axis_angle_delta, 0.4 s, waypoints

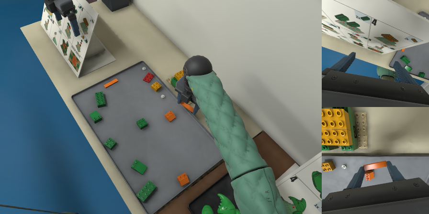R 821 -42 846, 0 0 -100, 9 -100 0, 63. L 670 465 997, 0 0 -100, 0 -100 0, 110. Camera 383 -284 1594, 41 35 -84, 71 -70 5

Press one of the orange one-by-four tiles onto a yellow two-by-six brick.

right position: 5.2 6.3 2.9; rotation: 0.02 -0.01 -1.00 8.9; gripper: 5.3
left position: 0.1 0.0 -0.1; rotation: 0.71 -0.53 -0.46 0.1
